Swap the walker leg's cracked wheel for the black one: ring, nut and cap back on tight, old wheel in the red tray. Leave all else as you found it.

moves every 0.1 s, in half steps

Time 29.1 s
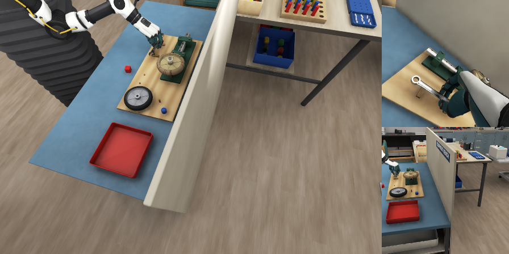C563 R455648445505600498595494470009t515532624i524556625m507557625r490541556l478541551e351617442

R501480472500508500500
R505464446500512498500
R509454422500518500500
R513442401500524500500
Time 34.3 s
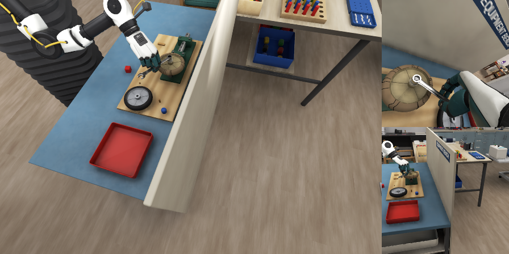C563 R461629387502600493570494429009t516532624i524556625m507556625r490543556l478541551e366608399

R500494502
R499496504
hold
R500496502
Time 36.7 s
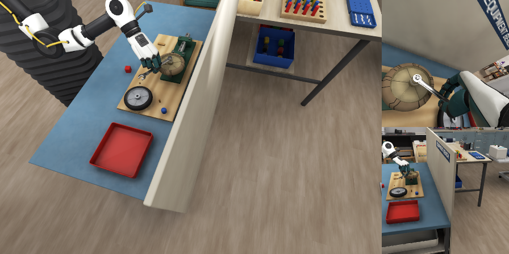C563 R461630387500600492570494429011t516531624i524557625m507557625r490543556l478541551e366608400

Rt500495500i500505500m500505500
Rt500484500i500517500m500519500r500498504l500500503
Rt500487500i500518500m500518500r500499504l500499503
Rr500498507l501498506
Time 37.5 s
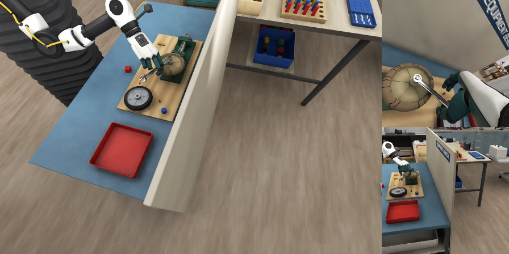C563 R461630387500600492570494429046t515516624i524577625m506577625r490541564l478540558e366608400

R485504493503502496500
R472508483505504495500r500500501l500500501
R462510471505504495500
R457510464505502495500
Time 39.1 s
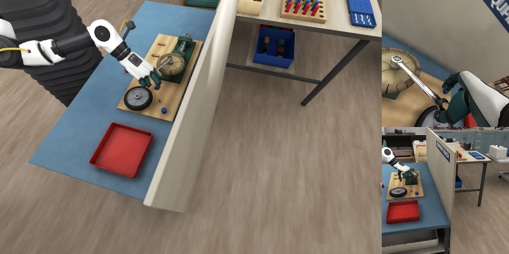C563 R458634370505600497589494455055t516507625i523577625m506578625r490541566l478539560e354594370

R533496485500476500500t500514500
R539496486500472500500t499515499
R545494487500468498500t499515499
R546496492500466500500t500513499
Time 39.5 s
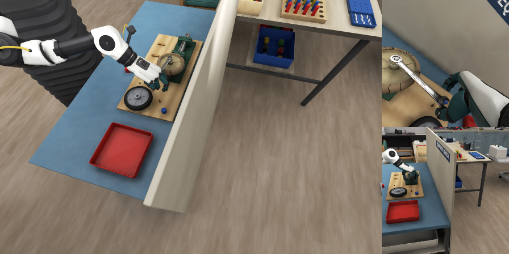C563 R466634366505600498596494474047t515515624i523577625m506578625r490541566l478539560e359592369

R546496494500466500500t500510499
R545496499500466500500
R538496500500470498500t500499500
R512494502500490498500t500493501
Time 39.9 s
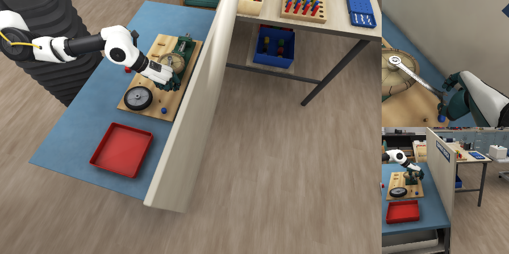C563 R476634365505600500600495498038t515524624i523577625m506578625r490541566l478539560e368590374

R486494502498508498500t500492501
R479496503498512500500
R489496502500506500500
hold
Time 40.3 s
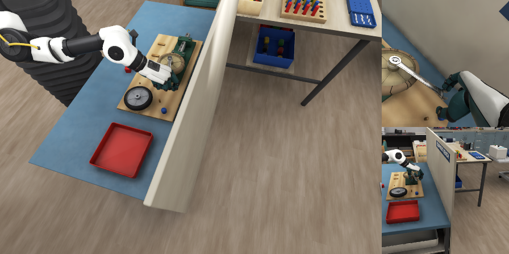C563 R474634365506600499600494493046t515517625i523577625m506578625r490541566l478539560e366591373

hold
hold
R498496502
R497494506
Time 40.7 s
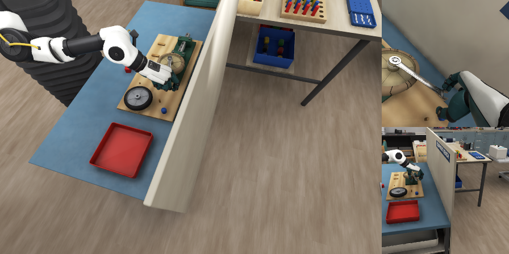C563 R474634365506600500600494493046t515516625i523577625m506578625r490541566l478539560e366591373

R498494514502498500500
R501494529504498501500
R505492545506498499500
R505490556508496499500
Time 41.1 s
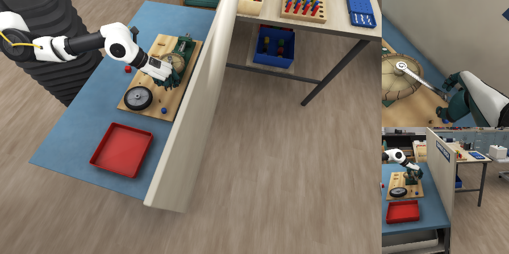C563 R474634371506600502600494494046t515516625i523577625m506578625r490541566l478539560e367592375

R506488562510494500500
R506490560508496499500
R503492553508496499500
R502492539
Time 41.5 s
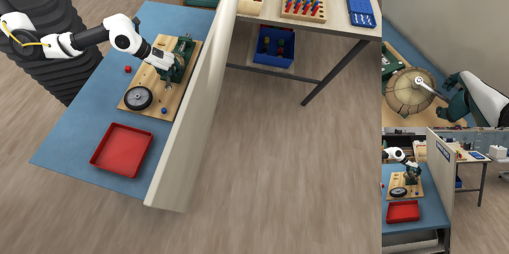C563 R476632383506599509600494497046t515516625i523577625m506578625r490541566l478539560e369595380

R500494526
R499496516502500500500
hold
R498494502
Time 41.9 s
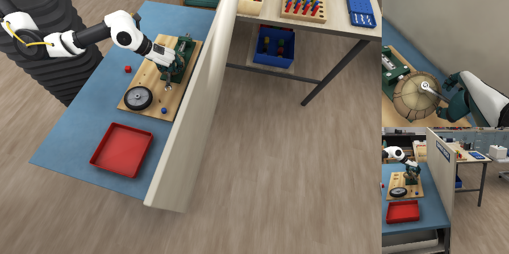C563 R476632387506599511600494497046t515516625i523577625m506578625r490541566l478539560e369596382

hold
hold
Rt500506500i500495500m500495500
hold
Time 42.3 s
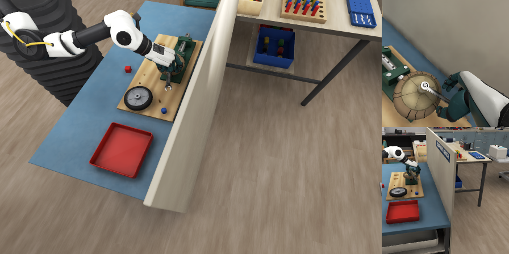C563 R476632387506599511600494497040t515519625i523575625m506575625r490541566l478539560e369596382

Rt500506500i500495500m500495500
Rt500505500i500495500m500495500
Rt500504500i500495500m500495500
Rt500504500i500495500m500495500
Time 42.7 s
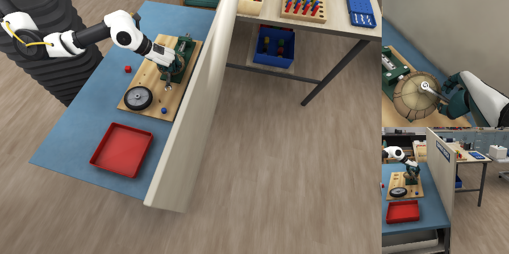C563 R476632387506599511600494497028t515525625i523568625m506568625r490541566l478539560e369596382

Rt500505500i500495500m500495500
Rt500505500i500495500m500495500
Rt500505500i500495500m500495500
Rt500505500i500495500m500495500
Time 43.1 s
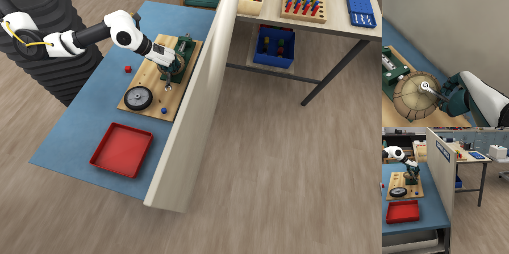C563 R476632387506599511600494497016t515531625i523562625m506562625r490541566l478539560e369596382

Rt500505500i500495500m500495500
Rt500505500i500495500m500495500
Rt500501500i500495500m500499500
Rt500505498i500498499m500498499
Rt501512496i499496498m500495498r500500498l501500498
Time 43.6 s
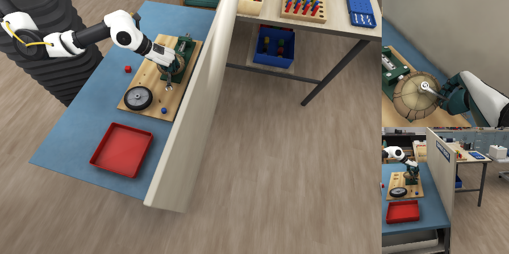C563 R476632387506599511600494497010t515533625i524558626m506559626r490541566l478539560e369596381

Rt502518494i498493497m499493497r500500497
R498496502496500499500t502518494i498492497m499492496r500500497l501500497
R497492504490500498500t502518494m499491496r500500497
R497490504488500500500r500500497l501500498
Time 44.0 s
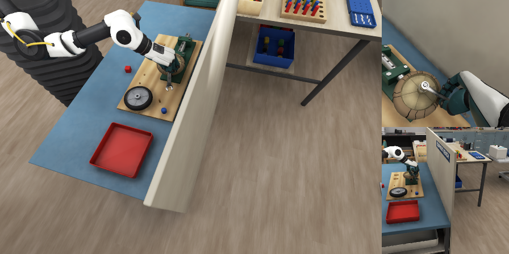C563 R476632387506600508600494498008t515535624i523558625m506559625r490541562l479539557e369597382

R497490504490500500500i499492497r500500497l500500498
R498490502r500500497l500500498
R498490500500500500500
R498492500504500501500r500501497l500501498
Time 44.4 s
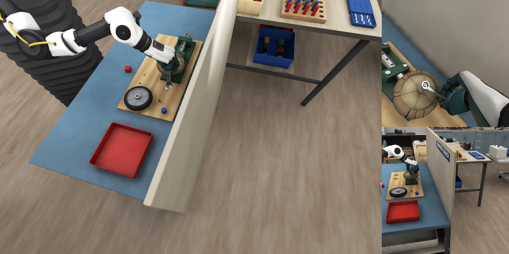C563 R476630387506600504600494498008t515535624i524558625m506558625r490540559l479540554e370597383

R498494502504500499500
R496492501504500499500
R496492499504500501500r499501499l500501498
R498492500504500501500
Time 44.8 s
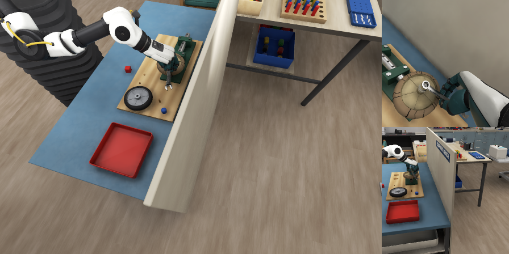C563 R476630387506600507600494498008t515535624i524558625m506558625r490541557l478541552e369596382

R500492502504500499500
Rr500501499
R498492502502500500500
R496492501500500500500
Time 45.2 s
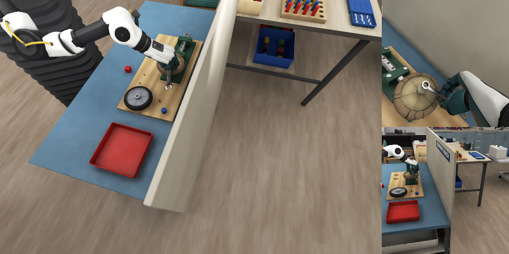C563 R476629387506599509600494498008t515535624i524558625m506558625r490543556l478541551e369596381

R498490502498500500500
R498492502
R498494502498500500500
hold
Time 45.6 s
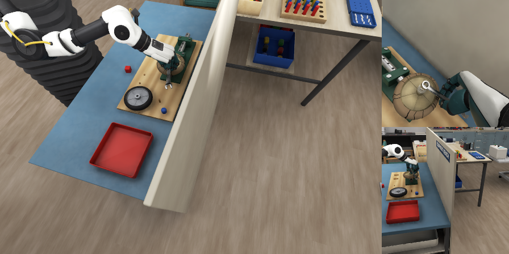C563 R476628387506599508600494498008t515535624i524558625m506558625r490543556l478541551e369596381

hold
R498484502
R497472504
R496468513498502500500
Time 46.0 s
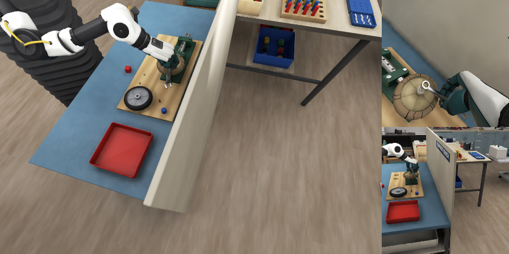C563 R476626387506599508600494498008t515535624i524558625m506558625r490543556l478541551e370595380

R491472527498504500500
R480480556498506502500
R472488584496510501500
R466498606494514501500
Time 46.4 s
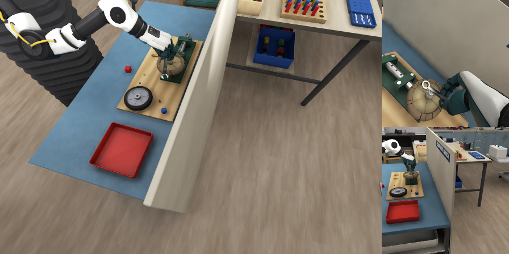C563 R473623397506600506600494493008t515535624i524558625m506558625r490543556l478541551e369600387

R462506617492516501500
R462514619492516501500
R462522619491514503500
R462534615493514503500
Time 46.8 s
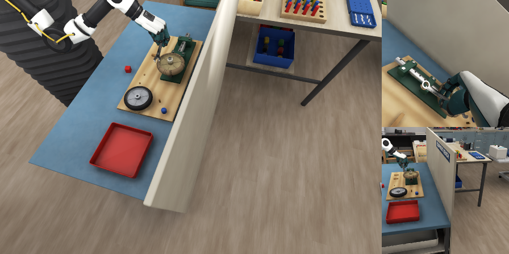C563 R465626422506600500598494482008t515535624i524558625m506558625r490543556l478541551e366612417

R463544609494514501500
R465560602494514501500
R471572588494510501500
R477580563496508501500
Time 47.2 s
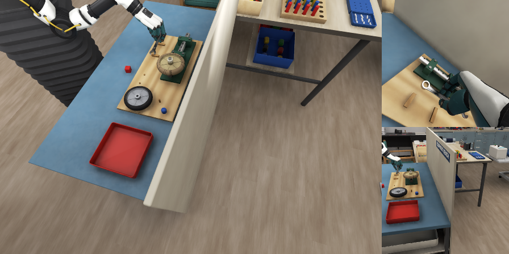C563 R459639444504600495596494473008t515535624i524558625m506558625r490543556l478541551e357615442

R485576538
R493556519498502500500
R495538507
R498520502
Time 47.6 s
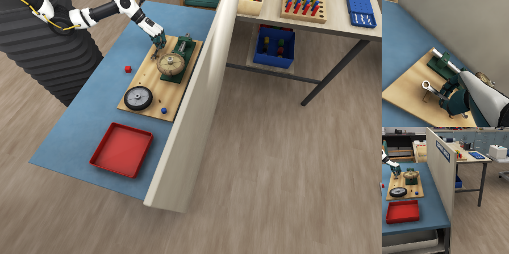C563 R457652449504600493595494471008t515535624i524558625m506558625r490543556l478541551e354615446

R498512500
R500504502
hold
hold
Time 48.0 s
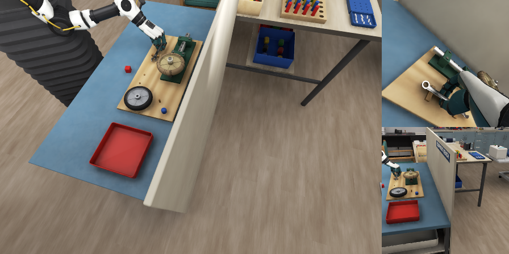C563 R457654449504600493595494471008t515535624i524558625m506558625r490543556l478541551e354615446

hold
Rt501509498i499496499m500496498
Rt500501500i500499500m500499500
Rt500498500i500502500m500502500
R498498500t500496500i500504500m500504500
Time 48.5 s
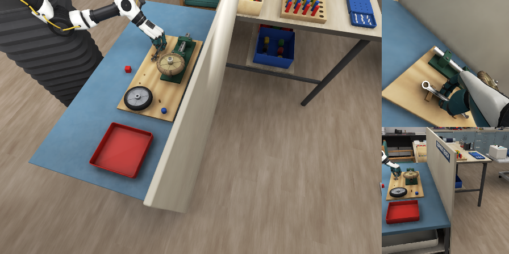C563 R457654449504600493595494471012t515533625i524559625m506560626r490543556l478541551e354615446

Rt500490499i500511499m500511499r500499502l500499501
Rt500488500i500510500m500510500r500498506l501498505
Rt501489499m500506500r500499505l500499504
Rt501492499l500499503
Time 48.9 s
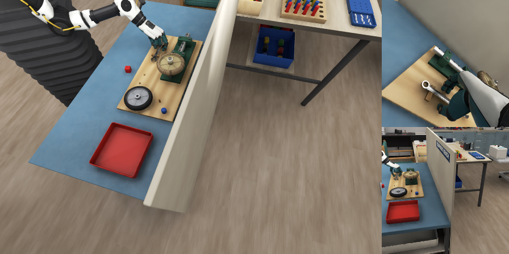C563 R457654449504600493595494471033t515522624i524570625m506570625r490541561l478540555e354615445

Rt501495500r500500502l500500503
Rt500498500r500500502
R498490502t500500501r500500502l501501503
R498478502t500501501r500500502l501500502
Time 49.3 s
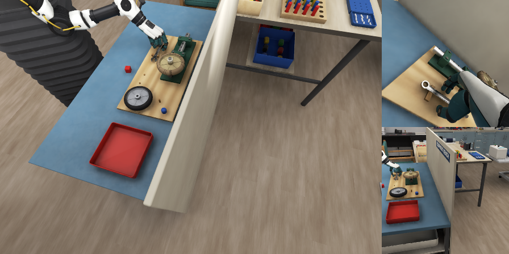C563 R457653449504600493595494471036t515519624i524570625m506570625r490541563l478540558e354615446

R501462494500504498500t500503501r500500502
R507448483502510498500t500504500r500500502
R515438458502520500500
R526432429504532501500r500499501l500500501
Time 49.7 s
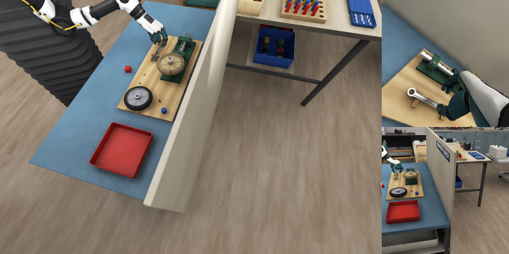C563 R460643442504600494592494460032t515523624i524570625m506570625r490541565l479539559e357615444

R538430409504542501500
R541434401504546503500
R539438399504548503500
R540442395504550501500
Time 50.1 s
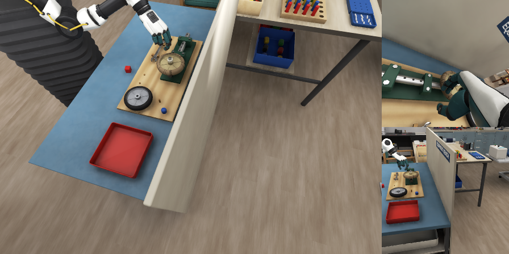C563 R468630421501600497573497432032t515523624i524570625m506570625r490540566l479539560e372610433

R538452397504548501500
R534464406504544501500
R526480429502534500500
R515498458500520500500
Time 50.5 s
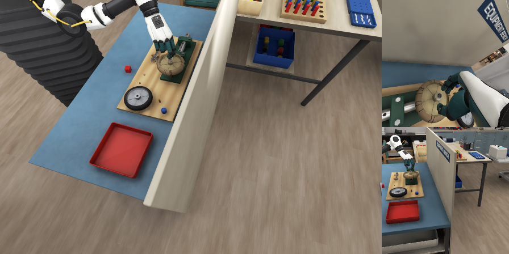C563 R475624403500600500550500414032t515523624i524570625m506570625r490540566l479539560e385601423

R503506482500510500500
R499502496
hold
hold
Ri500502500
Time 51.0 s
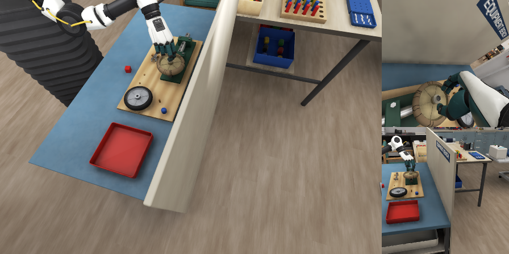C563 R475625401500600500548500412032t515523624i524570625m506570625r490540566l479539560e386600422

Rt499492502i499511502m499493496
Rt499480502i496523502m499478478
Rt500473500i494526500m500477463
Rt500474497i494523496m501484459
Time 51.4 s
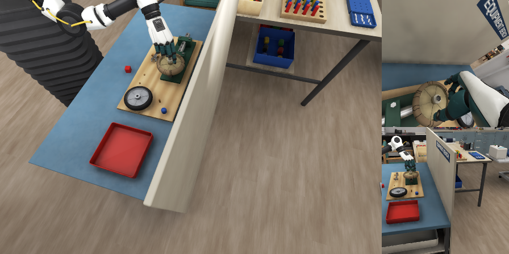C563 R475625401500600500548500412056t515500626i519597627m505546594r490540566l479539560e386600422

Ri495513496m501494476
Rt500492498m501500488
Rm500500495
hold
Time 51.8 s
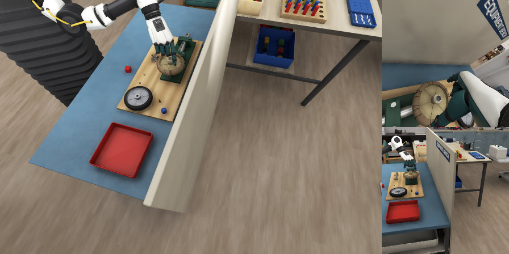C563 R475625401500600500548500412071t515488623i515606623m506544575r490540566l479539560e386600422

Rm500500499
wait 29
Rt500510501i500484501
Rt500511501i500482498
Rt500513500i500485495
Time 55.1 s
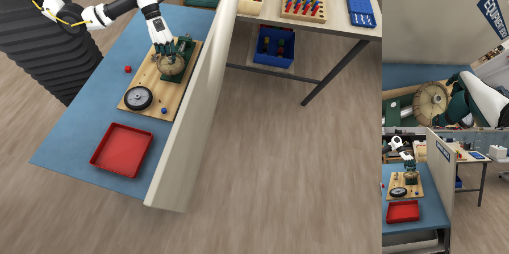C563 R475625401500600500548500412053t515498624i515589623m506544574r490540566l479539560e386600422

Rt500511494i501487483
Rt500512488i501489486
Rt501512484i501490491
Rt501512488i501490498
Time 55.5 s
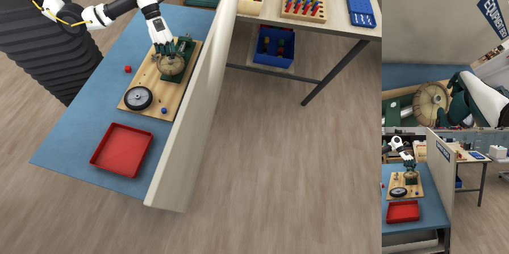C563 R475625401500600500548500412030t516514610i516574608m506544574r490540566l479539560e386600422

Rt501512494i501488500
Rt501510498i501495500
Rt501510499i500496500
Rt500504500i500499500
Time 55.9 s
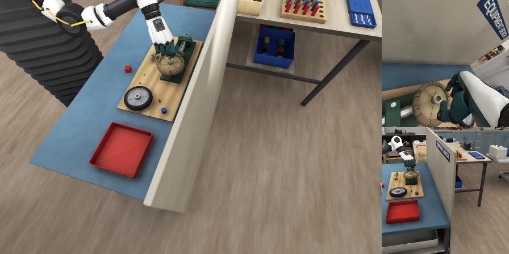C563 R475625401500600500548500412012t517527607i517566608m506544574r490540566l479539560e386600422

Rt500496499i501495498m500500499r500500499l500500499
Rt500497500i500499500m499500500r500500501l500499500
Rt501502500m500500501r500500501
Rm500500501
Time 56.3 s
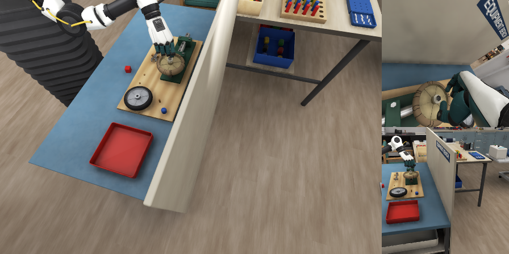C563 R475625401500600500548500412012t517527607i518564608m506543575r490540566l478539560e386600422

Rt500503500
R498500502500498500500t500502498i501496498m500500499r500500499l501501499
R500508502500494500500t500502500i500500499l501501500
R500518502500494500500
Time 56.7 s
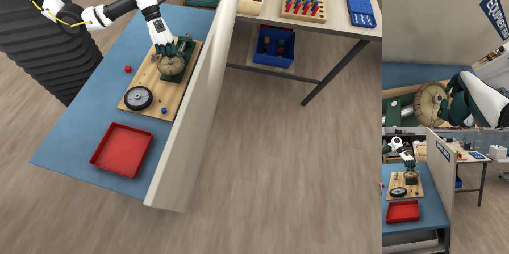C563 R476627401500600500551500414008t518530606i518563607m506543574r490540566l479539560e385600421

R500522502500494500500
R500522502i500500501m500500501
R498518502
R496512501
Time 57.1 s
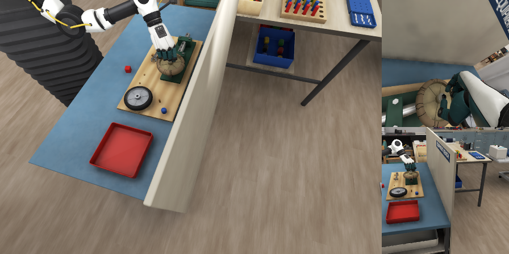C563 R476632402500600500552500415008t518530607i518564608m506543574r490540566l479539560e384601421

R496508501
R498506502
hold
hold
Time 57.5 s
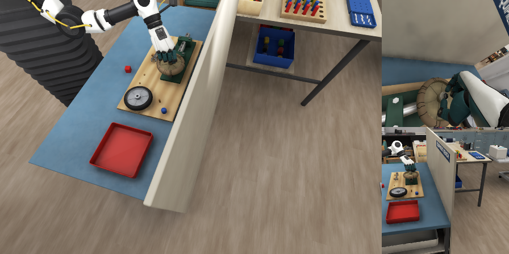C563 R476634402500600500552500415008t518530607i518564608m506543575r490540566l479539560e383602421

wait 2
R496496499500496498500t500505500i501495500
hold
R496496499500496500500i500494500
R498496502500488500500t500497500i500494500
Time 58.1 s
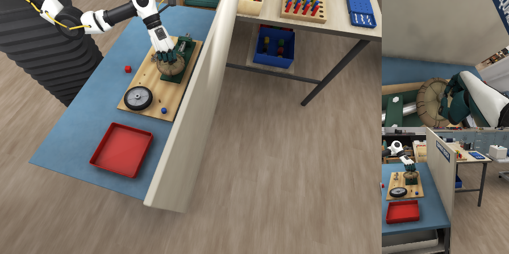C563 R476634401500600500554500416002t518534607i518559608m506543575r490540566l479539560e383602421

R500498502500454500500t500498499i500499499
R500498500500418500500t500504497i501495496m500500498r500500499l500500499
R498496500500400500500t501510495i502491494m500500497r500500497l500500497
R498494502500398500500t501512494i502488493m500500497
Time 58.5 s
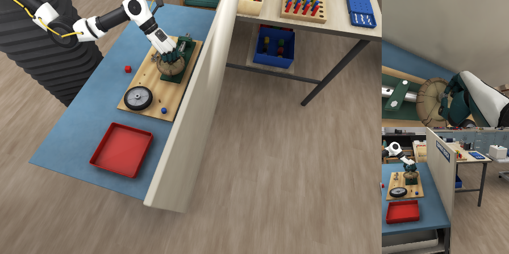C563 R476634401500600500588500452002t518533606i518558607m506543573r490540565l479540558e376605410

R500494502500396500500m500500497r500500497l501500497
R500496502500396498500t502512494i503487493m500500497r500500497
R500496502502402498500m500500497l500500498
R500496502502404500500m500500497r500500497l500500498
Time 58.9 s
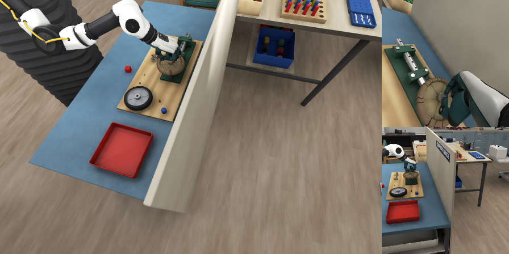C563 R477634401500600499597500526002t518534606i518558608m506544569r490540561l479540555e375600394

R500496502500408500500m500500497l500500498
R500496502500410500500m500500497r500501497l500501498
R498496502502418500500
R498496502502430500500t501512493m500500497l500501498
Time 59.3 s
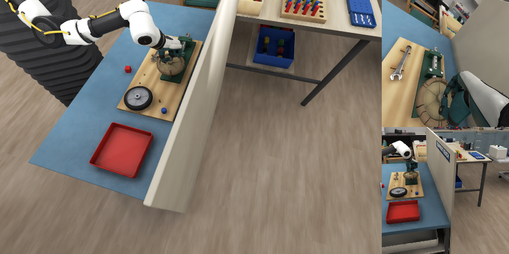C563 R477634402500600499561501579002t518534606i518557608m507544565r490540558l479541553e385590393

R498496500500440500500
R498496500500446500500m500501498r500501499l500501499
R498496502500464500500
R498496502500484502500
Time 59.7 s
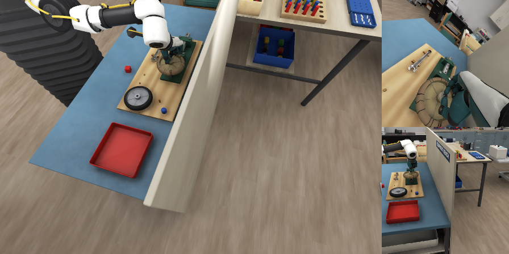C563 R477634402501600500528500596002t518534606i518557608m506544563r490541557l478542551e397580399

Rr499501499
R496496499
hold
hold
